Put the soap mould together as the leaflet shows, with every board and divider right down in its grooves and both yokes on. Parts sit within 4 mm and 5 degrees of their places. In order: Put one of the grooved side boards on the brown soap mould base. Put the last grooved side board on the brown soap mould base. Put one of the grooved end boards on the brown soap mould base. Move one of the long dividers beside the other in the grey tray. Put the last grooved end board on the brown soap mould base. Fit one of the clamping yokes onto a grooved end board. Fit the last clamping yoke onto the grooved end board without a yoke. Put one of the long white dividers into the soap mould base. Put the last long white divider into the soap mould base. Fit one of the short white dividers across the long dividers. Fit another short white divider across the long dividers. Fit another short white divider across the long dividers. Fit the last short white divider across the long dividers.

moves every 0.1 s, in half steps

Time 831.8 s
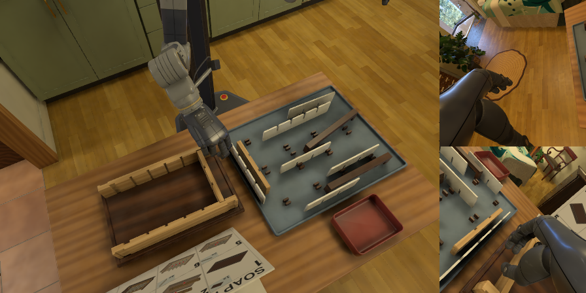C559 R490660345504600497563495422021t515529625i523565625m506565625r490540566l478539559e457654425 L597624447500600500417500555096t515512623i521394624m504394625r487393622l472396602e557640492

R505498517498536501500
R507498517498536501500
R507498517498536501500
R505498517500536500500
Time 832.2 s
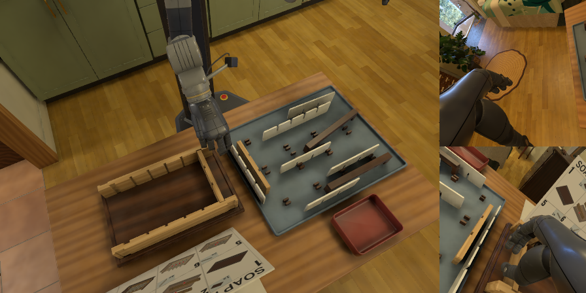C559 R491659348503600495539494408021t515529624i523565625m506565625r490540566l478539559e462655433 L597624448500600500417500555096t515512623i521394624m504394625r487393622l472396602e557640492

R505498517500536500500
R504500516498536501500
R504500516498536501500
R505500517500538500500
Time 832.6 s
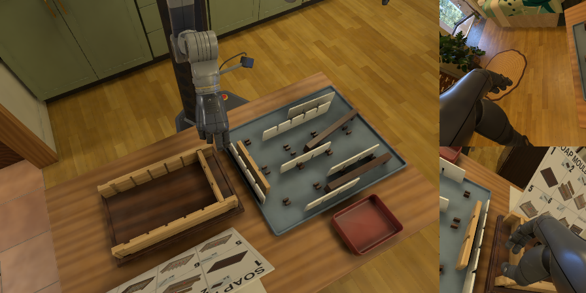C559 R492660351502600494512494401021t515529624i523565626m506565625r490540566l478539559e464655438 L597624448500600500417500555096t515512623i521394624m504394625r487393622l472396602e557640492

R505502517500538500500
R504502516500536500500
R504502516500536500500
R504502516498536501500
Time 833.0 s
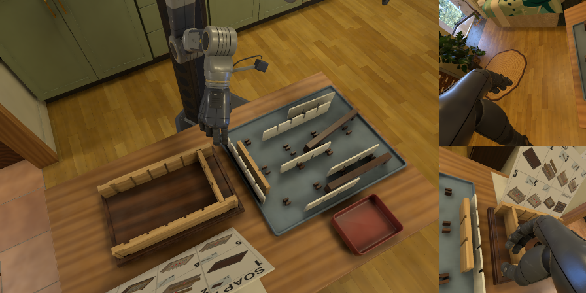C559 R494660354500600493483493402021t515529624i523565626m506565625r490540566l478539559e464655438 L597624448500600500417500555096t515512623i521394624m504394625r487393622l472396602e557640492

R504502516498536501500
R504504516500536500500
R506506515500538500500
R506506515500538500500
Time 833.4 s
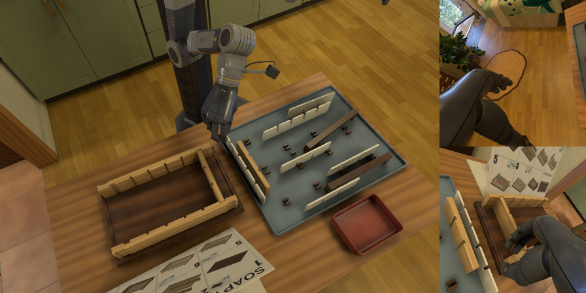C559 R495661357498600493456492410021t515529624i523565626m506565625r490540566l478539559e463655434 L597624448500600500417500555096t515512623i521394624m504394625r487393622l472396602e557640492

R504508516501536502500e494496455
R504508514501534502500
R500508511500532500500
R502506510500526500500
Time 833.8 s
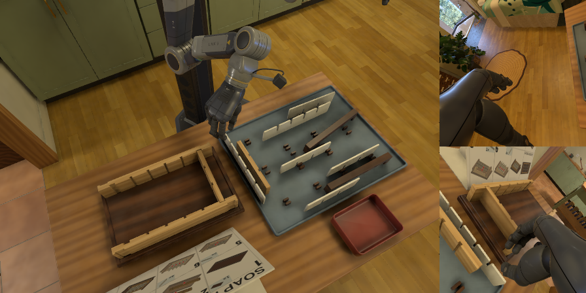C559 R496663360495600493435492424021t515529625i523565625m506565625r490540566l478539559e463654426 L597624448500600500417500555096t515512623i521394624m504394625r487393622l472396602e557640492

R504506509502524499500e522498491
R503506507502522499500e539502510
R501508508500518500500e542504522
R501508508500518500500e540502522
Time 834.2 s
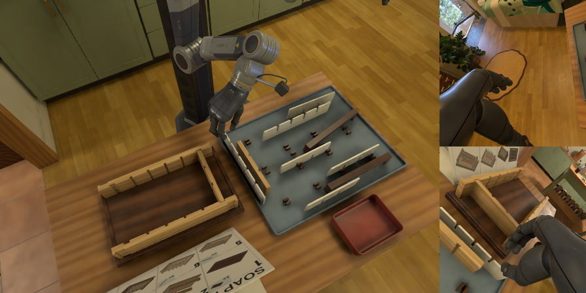C559 R496665361495600495424492435021t515529625i523565626m506565625r490540566l478539559e469655427 L597624448500600500417500555096t515512623i521394624m504394625r487393622l472396602e557640492

R500510506500520500500e540500518
R500512504498522501500e543498519
R502512504499524503500e546496517
R502514506501522502500e540494513
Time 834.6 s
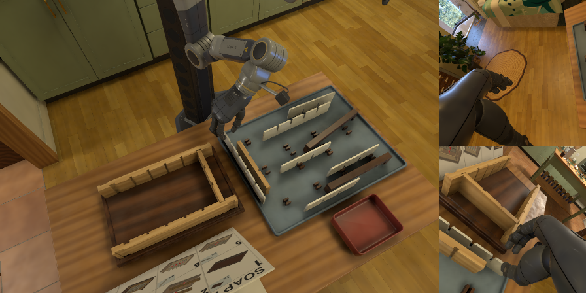C559 R497668362493600496414491449021t515529625i523565626m506565625r490540566l478539559e478654431 L597624448500600500417500555096t515512623i521394624m504394625r487393622l472396602e557640492

R500514504502518499500e524496505
R496510502500510500500e511498500
R496504500500504500500
hold
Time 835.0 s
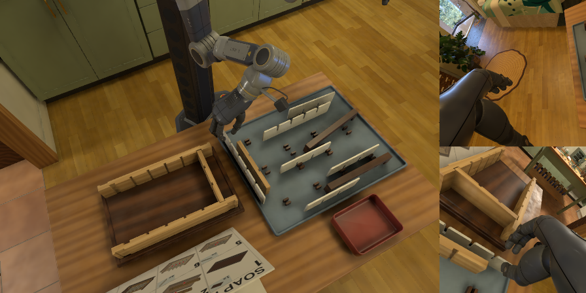C559 R497670362493600497411492455021t515529624i523565626m506565625r490540566l478539559e481654432 L597624448500600500417500555096t515512623i521394624m504394625r487393622l472396602e557640492

hold
hold
R501510502t500502500i500499500m500499500
R499520503t500507498i500497499m500497499r500500499l501500499
R498526501t500503500i500496500m500496500r500500501l501500500
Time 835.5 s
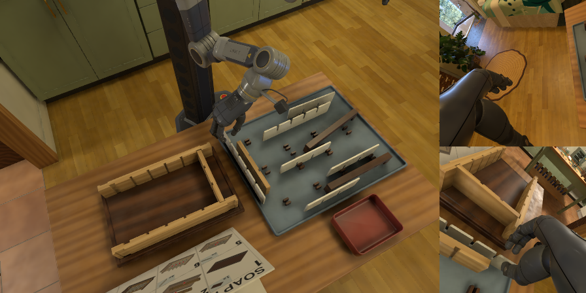C559 R497672362493600497411492455018t515531624i523564625m506564625r490540566l479539559e480654433 L597624448500600500417500555096t515512623i521394624m504394625r487393622l472396602e557640492

R498526501t500504499i500498499m500498499r500500499
R499520503t501509497i499495498m500496498r500500498l500500498
R501512502t500499500i500499500m500499500r499500500l500499500
R501506502497500499500t500505499i500497500m500497499r500500499l500500499
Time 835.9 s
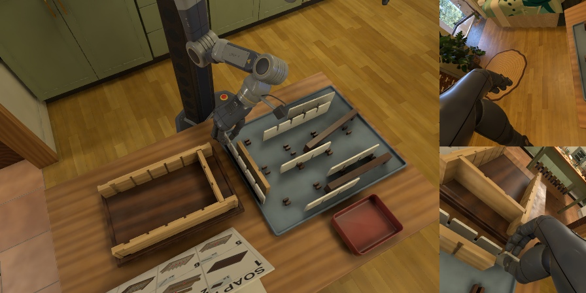C559 R497677362493600497411492455007t516538622i523559624m506560624r490540565l479539558e479654433 L597624448500600500417500555096t515512623i521394624m504394625r487393622l472396602e557640492

Rt501509497i500495499m500494498r500500497l500501498
Rt499498502i500500501m500500501r500500501l500500501
Rt500499501i500501501m500500501r500500501l500500501
Rt500504498i499498499m500498499r500501499l500500499
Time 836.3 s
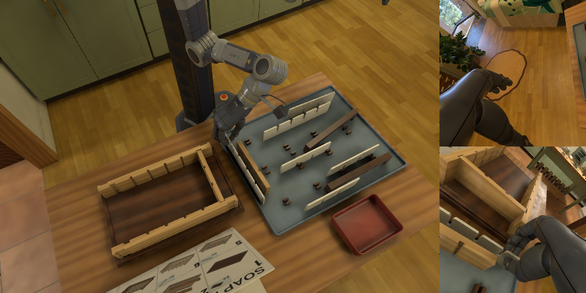C559 R497677362493600496411492455006t515537624i523559625m506558625r490540565l479539559e478654434 L597624448500600500417500555096t515512623i521394624m504394625r487393622l472396602e557640492

Rt500496501i500501500m500502501r500500501l500500501
hold
Rt500497501i501502501m500501501
Rt501509497i500496499m500495498r500501499l501500499
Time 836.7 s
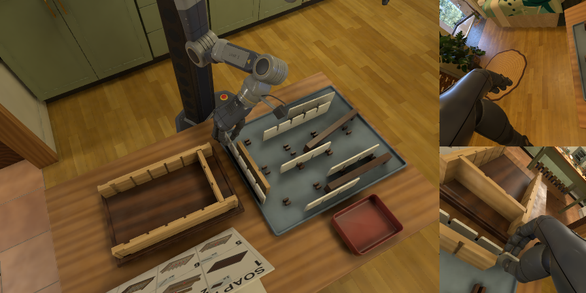C559 R497677362493600496411492455010t515535624i523560625m506560625r490540566l478539559e478654434 L597624448500600500417500555096t515512623i521394624m504394625r487393622l472396602e557640492

Rt500501500i500499500m500498500r500500501l501500500
Rt499501501i500496500m500496500r500500501
Rt499495502m500502501
Ri500496500
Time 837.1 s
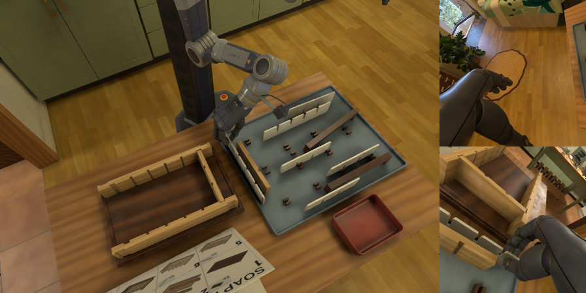C559 R497677362493600496411492455004t515537624i524556625m506556625r490540566l479539559e478654434 L597624448500600500417500555096t515512623i521394624m504394625r487393622l472396602e557640492

Rt500497500i500496500
Ri500496500
Rt500505499i500500499m500498499
Rt501513496i499497498m500494497r500500498l500500498
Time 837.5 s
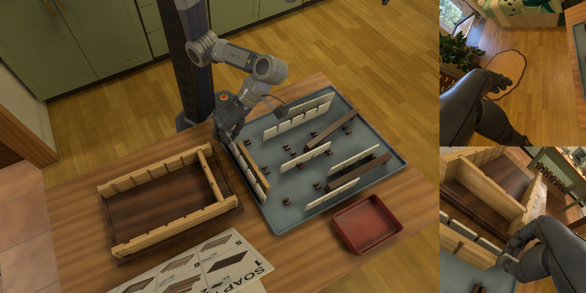C559 R497677362493600496411492455006t515535624i524552625m506558625r490540566l479539559e478654434 L597624448500600500417500555096t515512623i521394624m504394625r487393622l472396602e557640492

Rt502520493i498494497m499491496r500500497
Ri498491497r500500497l501500497
Ri498490496m499493497r500500497
Rr500500497l501501498
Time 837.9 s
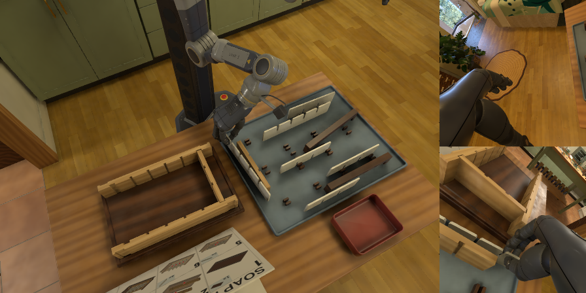C559 R497677362493600496411492455000t515540623i524553625m506555624r490540562l479539556e478654434 L597624448500600500417500555096t515512623i521394624m504394625r487393622l472396602e557640492

Rr500500497l500500498
Rr500500497l500500498
hold
Rr500501497l500501498
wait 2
R498476501r500501498l500501498
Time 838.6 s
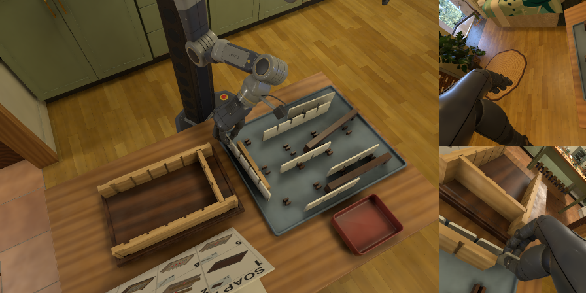C559 R497677362493600496411492455000t515539623i524553625m506554624r490541558l479540553e478654434 L597624448500600500417500555096t515512623i521394624m504394625r487393622l472396602e557640492

R498454501
R498440501e534492492
R498438501r499502499l500501500e548490501
R500444504500494500500e541490504
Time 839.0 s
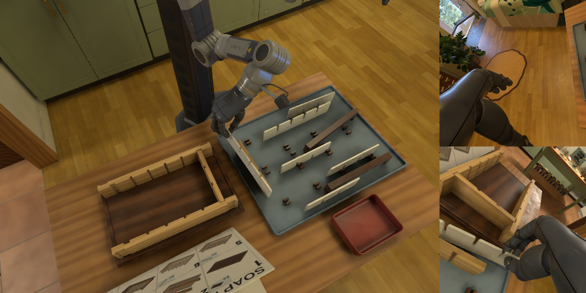C559 R497666362493600496411492455000t514539623i524553625m506554624r490542556l478542551e485653433 L597624448500600500417500555096t515512623i521394624m504394625r487393622l472396602e557640492

R502454506500486500500e521494504
R503464503498476501500
R504470500497470499500
R511476500499466498500
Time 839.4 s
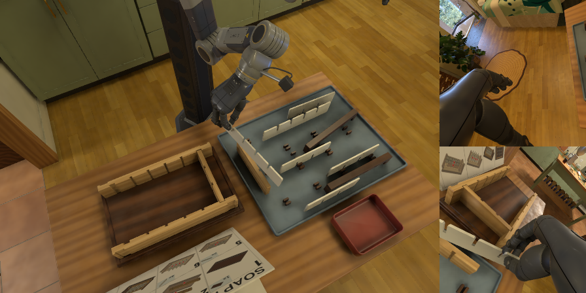C559 R498657362494600494419492441000t515539623i524553625m506554623r490543556l478542551e486653434 L597624448500600500417500555096t515512623i521394624m504394625r487393622l472396602e557640492

R516480497497464499500
R518484497497464499500
R518488497499464498500
R517490495499466498500
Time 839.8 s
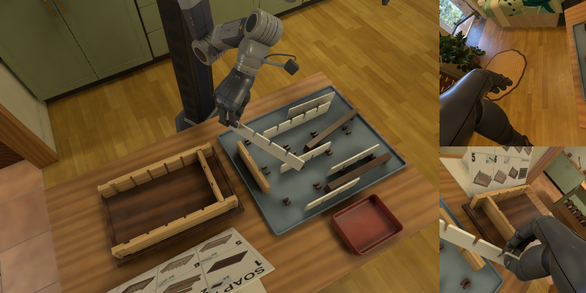C559 R502654361497600492439492421000t515539623i524553625m506554623r490543556l478542551e483653435 L597624448500600500417500555096t515512623i521394624m504394625r487393622l472396602e557640492

R519494494497466499500
R520496496497464497500
R520496496498464496500
R518496497499466498500
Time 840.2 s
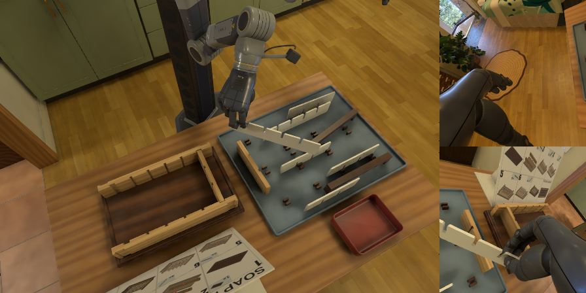C559 R507653359500600491462492408000t515539623i524553625m506554623r490543556l478542551e480654436 L597624448500600500417500555096t515512623i521394624m504394625r487393622l472396602e557640492

R518498497499466498500
R520500496499464498500
R518500497498464496500
R518500497498466496500
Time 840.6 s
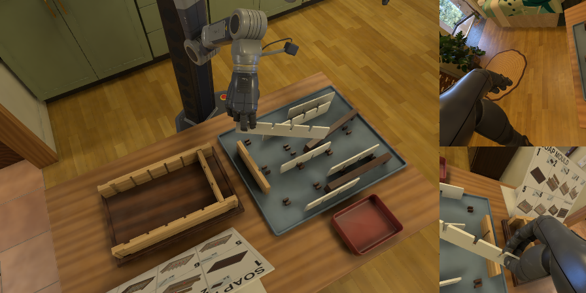C559 R511653358504600491488492401000t515539623i524553625m506554623r490543556l478542551e476655436 L597624448500600500417500555096t515512623i521394624m504394625r487393622l472396602e557640492

R517500495499466498500
R519502494501466497500
R521504493501466497500
R522506495499464498500i497490496
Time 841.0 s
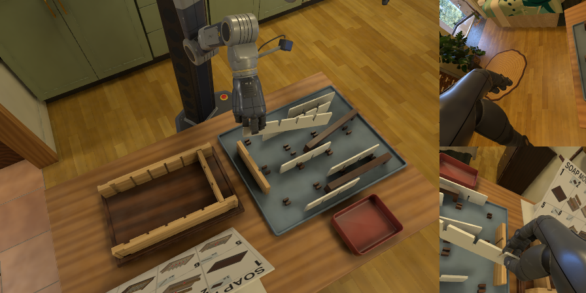C559 R516654356507600493514492401000t515539623i524553625m506554623r490543556l478542551e476655436 L597624448500600500417500555096t515512623i521394624m504394625r487393622l472396602e557640492

R520510496498464496500
R514516498500466496500
R510518498501470497500
R506518500500478500500
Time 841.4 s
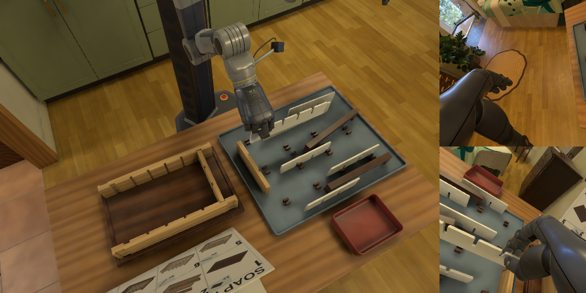C559 R520657355510599496539492408000t514539623i523553625m506554623r490543556l478542551e475655436 L597624448500600500417500555096t515512623i521394624m504394625r487393622l472396602e557640492

R503516501499486498500
R501510502
hold
hold
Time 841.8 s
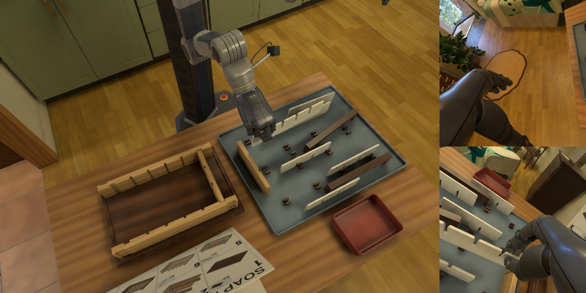C559 R521660355511599496544492411000t514539623i523553625m506554623r490543556l478542551e474655437 L597624448500600500417500555096t515512623i521394624m504394625r487393622l472396602e557640492

hold
R498500501502504499500
R498504501506506498500
R498506501505508496500
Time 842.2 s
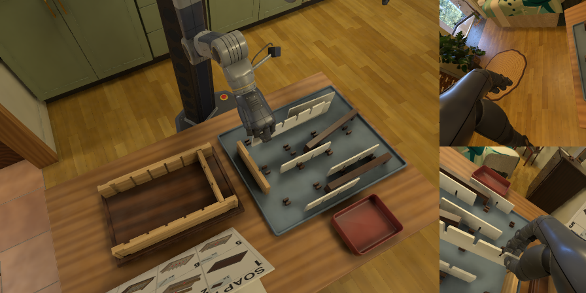C559 R521661355512599498542493409000t514539623i523553625m506554623r490543556l478542551e474655436 L597624448500600500417500555096t515512623i521394624m504394625r487393622l472396602e557640492

R498508501505508496500
R498520501
R498530501
R499536503
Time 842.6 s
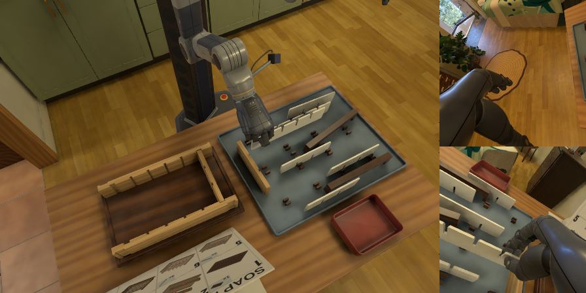C559 R521666355513599500539494408000t514539623i523553625m506554623r490543556l478542551e472655438 L597624448500600500417500555096t515512623i521394624m504394625r487393622l472396602e557640492

R500538504
R500538504
R499536503
R499530503
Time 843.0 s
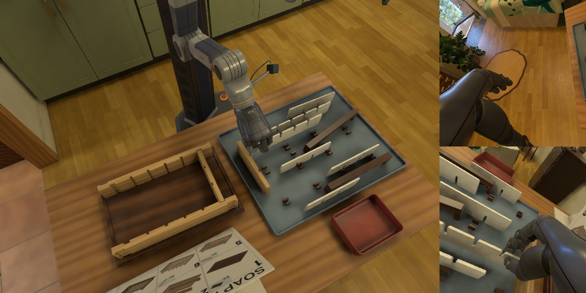C559 R521674355513599500539494408000t514539623i523553625m506554623r490543556l478542551e467655440 L597624448500600500417500555096t515512623i521394624m504394625r487393622l472396602e557640492

R499520503
R500512500
R500508500t502515495i498490495m500493497
R498504501
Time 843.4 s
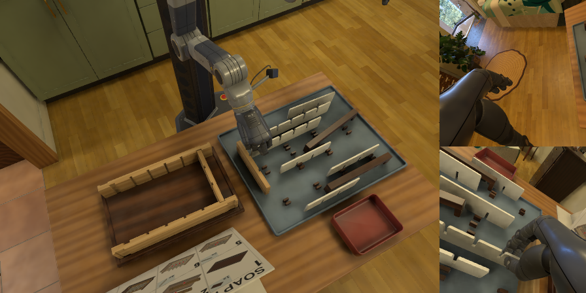C559 R521677355513599500539494408000t514539624i523552625m506554623r490543556l478542551e465655441 L597624448500600500417500555096t515512623i521394624m504394625r487393622l472396602e557640492

R498502501
R499502503
hold
hold
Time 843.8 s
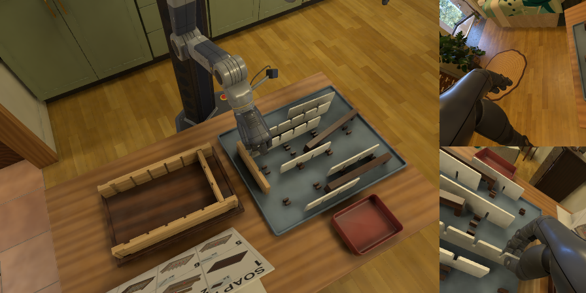C559 R521678355513599499539494408000t514539624i522552624m506554623r490543556l478542551e465655441 L597624448500600500417500555096t515512623i521394624m504394625r487393622l472396602e557640492

hold
Rt501508497i499495498m500497498
Rt500499500i500500501m500499500
Rt500498500i500502500m500501500
Rt500497500i500503500m500503500
R498500501t500497500i500504499m500504500
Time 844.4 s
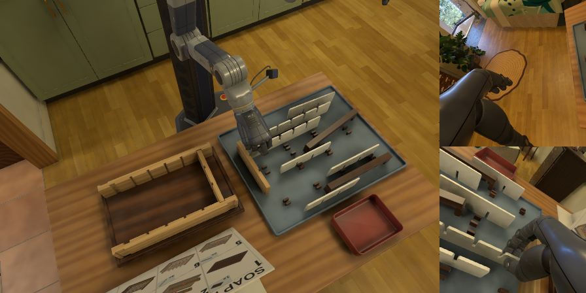C559 R521678355513599500539494408003t514536624i522554625m506555624r490543556l478542551e465655441 L597624448500600500417500555096t515512623i521394624m504394625r487393622l472396602e557640492

Ri500503500
Rt501498500i500503500m500502501r500499504l501498502
Ri501503501m500502501l500499503
Ri501503501m500502501r500498507l501498505
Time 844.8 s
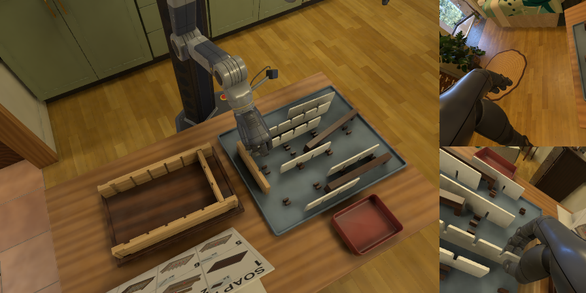C559 R521678355513599500539494408010t514534624i523558625m506559624r490542559l478541553e465655441 L597624448500600500417500555096t515512623i521394624m504394625r487393622l472396602e557640492

Rl500499503
Rr500501503
Rt500499501i500501500r500500502l500500502
Rr500500502
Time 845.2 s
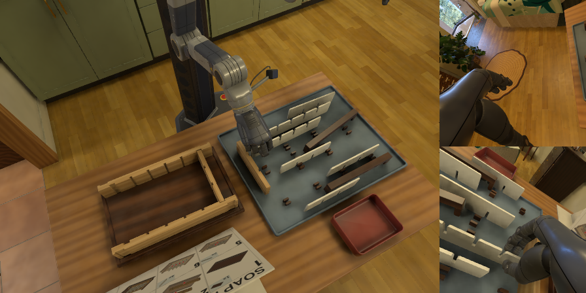C559 R521678355513599500539494408012t515533624i523560625m506560625r490541564l478540557e465655441 L597624448500600500417500555096t515512623i521394624m504394625r487393622l472396602e557640492

R499486503t500496500i500504500m500504500
R501466502r500499501l500500502
R500448500r500499501
R498440501500502500500l501500501
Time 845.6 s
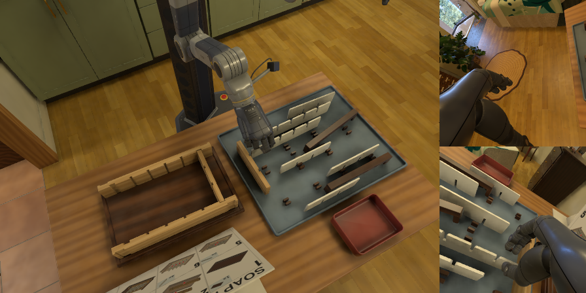C559 R521670355514599499539494408019t514530624i523564625m506564625r490540566l478540559e468655440 L597624448500600500417500555096t515512623i521394624m504394625r487393622l472396602e557640492

R496448502501510502500l501499501
R496462500501522502500
R496474495499530503500
R497478493499534503500
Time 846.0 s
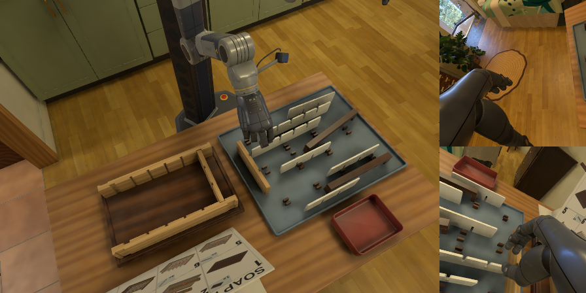C559 R520662354512599497522494403020t515530624i523564625m506564625r490540566l479539560e473655437 L597624448500600500417500555096t515512623i521394624m504394625r487393622l472396602e557640492

R494482490502534504500
R493488488502534504500
R494492485502534504500
R492492486502536504500
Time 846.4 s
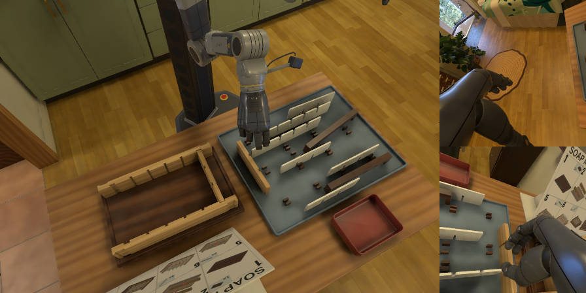C559 R519660351508600496495496400020t515530624i523564625m506564625r490540566l479539560e480654434 L597624448500600500417500555096t515512623i521394624m504394625r487393622l472396602e557640492

R492494486501536502500
R492496486501534502500e539490490
R489498485502534504500
R490500487503534503500
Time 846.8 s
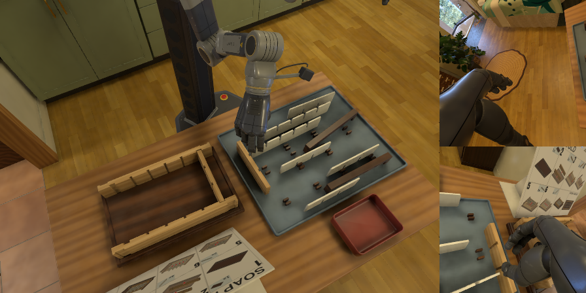C559 R517659347505600495469497405020t515530624i523564625m506564625r490540566l479539560e488652432 L597624448500600500417500555096t515512623i521394624m504394625r487393622l472396602e557640492

R492502486503534503500
R492504486501534502500
R492506486501534502500
R490508487503534503500
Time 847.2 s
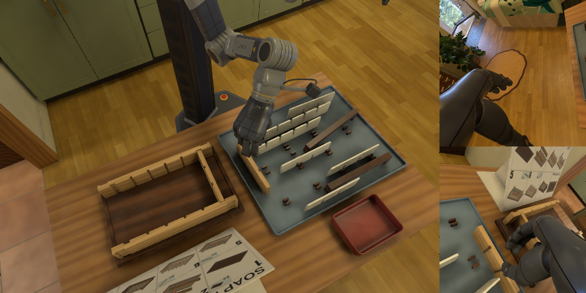C559 R515661344503600496445498416020t515530624i523564625m506564625r490540566l479539560e494649428 L597624448500600500417500555096t515512623i521394624m504394625r487393622l472396602e557640492

R492512490503536503500
R494514492503536501500
R494516492503534501500
R495516493503534501500
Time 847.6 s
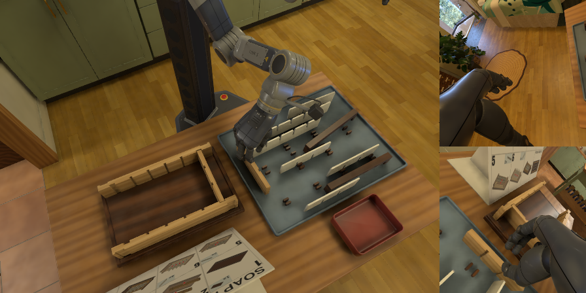C559 R514664341501600498425499434020t515530624i523564625m506564625r490540566l479539560e501646425 L597624448500600500417500555096t515512623i521394624m504394625r487393622l472396602e557640492

R497518497503534501500
R497520499503532501500
R497520499502526499500
R497516499502518499500
